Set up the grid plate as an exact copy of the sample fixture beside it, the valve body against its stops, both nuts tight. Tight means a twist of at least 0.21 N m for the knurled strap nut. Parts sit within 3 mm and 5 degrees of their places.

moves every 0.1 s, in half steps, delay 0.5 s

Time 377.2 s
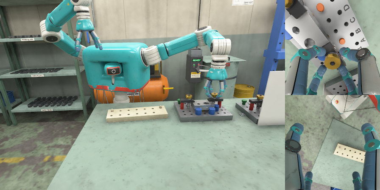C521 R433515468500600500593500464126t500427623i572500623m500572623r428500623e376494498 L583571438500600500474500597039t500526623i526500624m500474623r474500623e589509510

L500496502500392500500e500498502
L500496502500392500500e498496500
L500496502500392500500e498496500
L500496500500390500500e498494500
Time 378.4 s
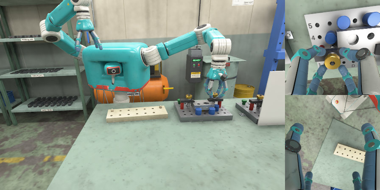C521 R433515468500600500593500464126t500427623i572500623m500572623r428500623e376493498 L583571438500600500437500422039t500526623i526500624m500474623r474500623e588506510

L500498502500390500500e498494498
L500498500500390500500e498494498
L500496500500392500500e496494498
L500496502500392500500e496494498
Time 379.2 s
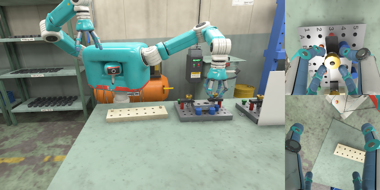C521 R433515468500600500593500464126t500427623i572500623m500572623r428500623e376493498 L583571438500600500586500450039t500526623i526500624m500474623r474500623e587503509

L500496500500392500500e496494498
L500496500500394500500
L502496502500412500500
L500496502500438502500
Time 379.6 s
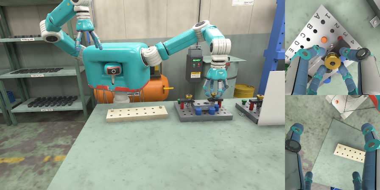C521 R433514468500600500593500464126t500427623i572500623m500572623r428500623e376493498 L583571438500600500598500519039t500526623i526500624m500474623r474500623e586502509

L500496502500468500500
L500496502500488500500
hold
hold
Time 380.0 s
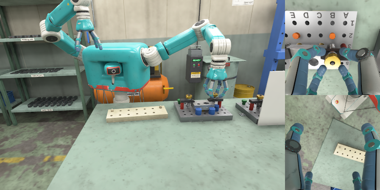C521 R433515468500600500593500464126t500427623i572500623m500572623r428500623e376493498 L583571438500600500550500586039t500526623i526500624m500474623r474500623e585500509

Lt500495500i495500500m500505500r504500500
Lt500494500i494500500r505500500
Lt500494500i494500500m500505500r505500500
Lt500494500i494500500m500506500r505500500
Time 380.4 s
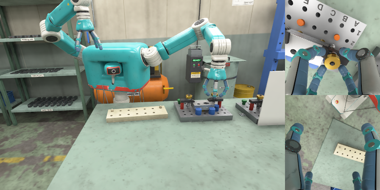C521 R433515468500600500593500464126t500427623i572500623m500572623r428500623e376493498 L583571438500600500537500593039t500526623i526500624m500474623r474500623e585499509

Lt500494500i494500500m500506500r505500500
Lt500499500i498500500m500503500r505500500
Lt500496498i494500497m500506497r505500498
Lt500490495i486500493m500513493r512500494
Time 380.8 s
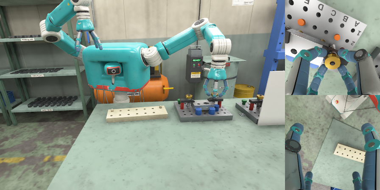C521 R433515468500600500593500464126t500427623i572500623m500572623r428500623e376493498 L583571438500600500537500593029t500521624i521500624m500478623r478500623e585499509

Lt500485493i479500489m500520490r519500490
Lt500484492i479500488m500520489r520500489
Li479500489
Lr519500490
L500496500500504500500t500486493
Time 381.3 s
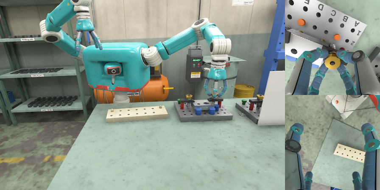C521 R433515468500600500593500464126t500427623i572500623m500572623r428500623e376493498 L583571438500600500537500593025t500519624i519500624m500481623r481500623e585500509

L502496500500522500500
L502496500500544500500
L502496500498572500500
L502496500498592500500e506510504
L502496500500600500500e506512502
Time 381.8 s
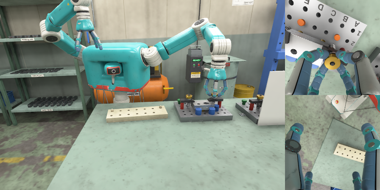C521 R433515468500600500593500464126t500427623i572500623m500572623r428500623e376493498 L583571438500600500538500593023t500518623i518500623m500481623r481500623e585500509

L500496500500604500500e504510500
L500496500500602500500e504506502
L500496500498602500500e504506502
L500496500498604500500e504506502
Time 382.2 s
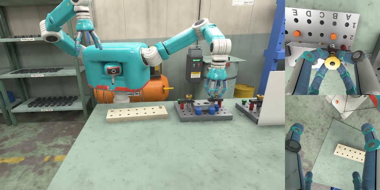C521 R433515468500600500593500464126t500427623i572500623m500572623r428500623e376493498 L583571438500600500577501564023t500518623i518500623m500481623r481500623e586501509

L500496500500604500500e502506502
L500496500500602500500e502506500
L500496502500602500500e502506502
L500496502500604500500e504506502
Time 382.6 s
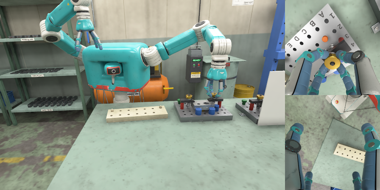C521 R433514468500600500593500464126t500427623i572500623m500572623r428500623e376493498 L583571438499600500600501492023t500518623i518500623m500481623r481500623e587502509

L500496502500604500500e504506502
L500496502500604500500e502506502
L500496502500602500500e502506502
L500496502500602500500
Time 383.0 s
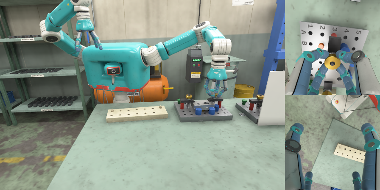C521 R433515468500600500593500464126t500427623i572500623m500572623r428500623e376493498 L583571438500600500567500425023t500518623i518500623m500481623r481500623e587504509

L500496502500602500500
L500496502500604500500
L500496500500604500500
L500496500500602500500e504510502
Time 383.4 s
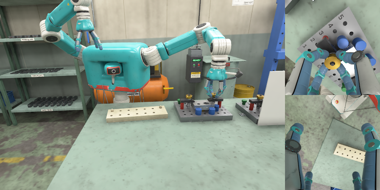C521 R433515468500600500593500464126t500427623i572500623m500572623r428500623e376493498 L583571438500600500495500400023t500518623i518500623m500481623r481500623e588505509

L502494502500602500500
L500494502500602500500
L500494502500602500500
L500494502500602500500
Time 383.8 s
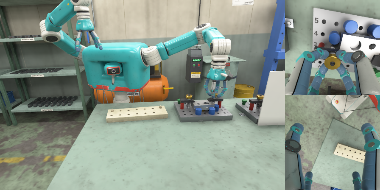C521 R433515468500600500593500464126t500427623i572500623m500572623r428500623e376493498 L583571438500600500427501432023t500518623i518500623m500481623r481500623e588505509

L500494502500602500500e504510502
L502494502500602500500
L502494502500604500500
L502494502500604500500
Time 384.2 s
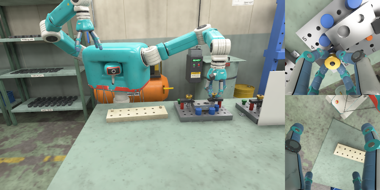C521 R433515468500600500593500464126t500427623i572500623m500572623r428500623e376493498 L583571438501600500400501501023t500518623i518500623m500481623r481500623e588507510

L500494502500600500500
L500494502500580500500
L500494500500560500500e502508500
L500494500500532500500
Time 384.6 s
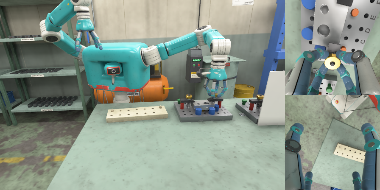C521 R433515468500600500593500464126t500427623i572500623m500572623r428500623e376493498 L583571438500600500429500570023t500518623i518500623m500481623r481500623e589508510

hold
hold
hold
Lt500492497i489500496m500510496r510500496
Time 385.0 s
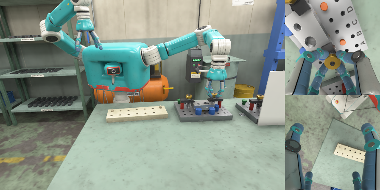C521 R433515468500600500593500464126t500427623i572500623m500572623r428500623e376493498 L583571438500600500481500598023t500518623i518500623m500481623r481500623e589509510

L500496500t500499500i499500500m500501500r501500500
Lt500501500i501500500m500499500r499500500
Lt500503500i503500500m500497500r497500500
Lt500503499i503500499m500496499r497500499
Lt500506499i507500499m500494499r494500499
Li505500499m500496500r495500500
Li504500500r497500500
Lt500501500
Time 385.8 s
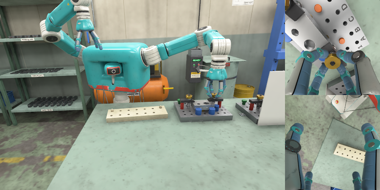C521 R433515468500600500593500464126t500427623i572500623m500572623r428500623e376494498 L583571438500600500485500599027t500520624i520500624m500480624r479500624e589509510

Lm500499500
L500496502500490500500
L500496502500470500500
L502496502500442500500
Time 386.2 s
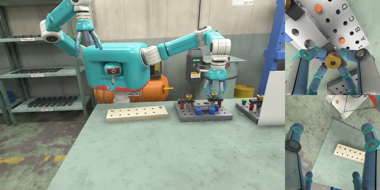C521 R433515468500600500593500464126t500427623i572500623m500572623r428500623e376494498 L583571438500600500485500599037t500526623i525500623m500475623r474500623e589509510

L502496502500418500500
L502496500500402500500e500498500
L500496500500398500500
L500498502500398500500
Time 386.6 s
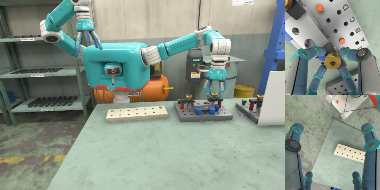C521 R433515468500600500593500464126t500427623i572500623m500572623r428500623e376494498 L583571438500600500470500595039t500526623i526500623m500474623r474500623e589509510

L500498502500398500500
L502498502500398500500e500498502
L500498500498398500500
L500496500498396500500
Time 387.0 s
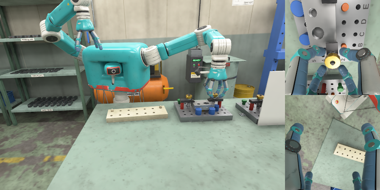C521 R433515468500600500593500464126t500427623i572500623m500572623r428500623e376493498 L583571438500600500420500560039t500526623i526500623m500474623r474500623e589508510

L500496502500396500500
L500496502500398500500e500498500
L500496502500398500500
L500496502500398500500
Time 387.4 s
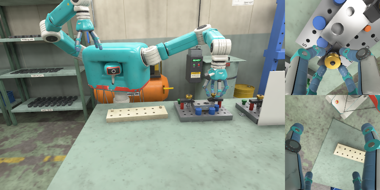C521 R433515468500600500593500464126t500427623i572500623m500572623r428500623e376493498 L583571438500600500401500488039t500526623i526500623m500474623r474500623e589507510

L500496500500398500500
L500496500500398500500e498498500
L500496500500398500500
L502496502500398500500
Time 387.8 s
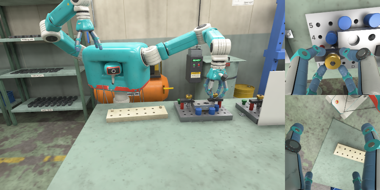C521 R433515468500600500593500464126t500427623i572500623m500572623r428500623e376493498 L583571438500600500438500422039t500526623i526500623m500474623r474500623e588506510

L502496502500398500500
L500496502500396500500e500498502
L500498502500398500500
L500498502500396500500
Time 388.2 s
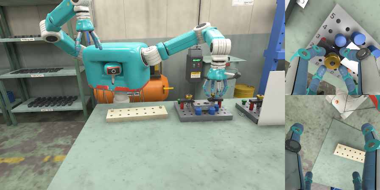C521 R433515468500600500593500464126t500427623i572500623m500572623r428500623e376494498 L583571438500600500509500400039t500526623i526500623m500474623r474500623e588505509

L500498502500398500500
L500496500500398500500
L500496500500398500500e498498500
L500496500500398500500
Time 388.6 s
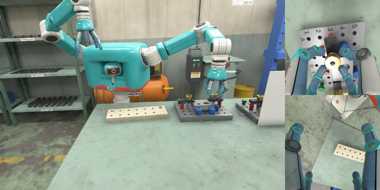C521 R433515468500600500593500464126t500427623i572500623m500572623r428500623e376493498 L583571438500600500581500442039t500526623i526500623m500474623r474500623e587503509

L500498502500398500500
L500498502500396500500
L500496500500396500500e498496500
L500496500500410500500e500498500
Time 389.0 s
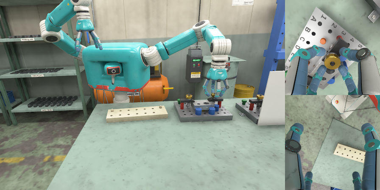C521 R433515468500600500593500464126t500427623i572500623m500572623r428500623e376493498 L583571438500600500599500515039t500526623i526500623m500474623r474500623e586502509

L500496500500430500500e500496500
L500498502500456500500e498496500
L500498502500480500500
hold
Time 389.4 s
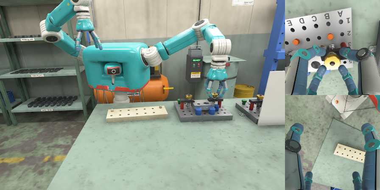C521 R433515468500600500593500464126t500427623i572500623m500572623r428500623e376493498 L583571438500600500561500579039t500526623i526500623m500474623r474500623e585501509

hold
hold
Lt500495500i495500500m500504500r504500500
hold
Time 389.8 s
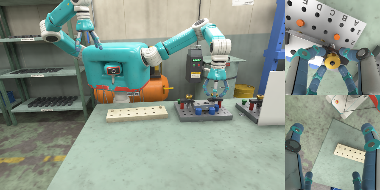C521 R433515468500600500593500464126t500427623i572500623m500572623r428500623e376494498 L583571438500600500538500593039t500526623i526500623m500474623r474500623e585500508

Lt500495500i495500500m500504500r504500500
Lt500495500i495500500m500505500r504500500
Lt500495500i495500500m500505500r504500500
Lt500495500i495500500m500505500r504500500
Lt500500499i500500499m500500499r505500500
Lt500495498i494500497m500506498r505500498
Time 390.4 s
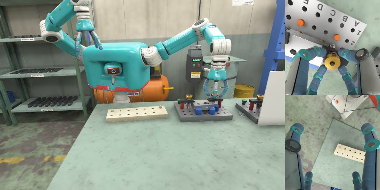C521 R433515468500600500593500464126t500427623i572500623m500572623r428500623e376493498 L583571438500600500538500593031t500522623i522500623m500477623r477500623e585500509

L500498500500510500500t500490495i486500493m500513494r512500494
L500498500500530500500t500488495i484500493m500515493r513500493
L500496500498558500500t500489495
L500496500498584500500
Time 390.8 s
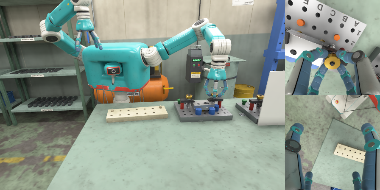C521 R433515468500600500593500464126t500427623i572500623m500572623r428500623e376493498 L583571438500600500538500593026t500519624i520500624m500479624r480500624e585500509

L500496502500598500500m500513494
L500496502500602500500e506512502
L500496500500602500500e506512502
L500494500500602500500e504508500
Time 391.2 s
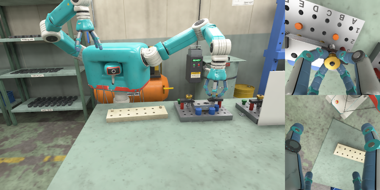C521 R433515468500600500593500464126t500427623i572500623m500572623r428500623e376493498 L583571438500600500558500581024t500518623i519500623m500481623r481500623e585500509

L500494502500602500500e504506502
L500494502500604500500e504506502
L500494502500602500500e502506502
L500494502500602500500e502506502
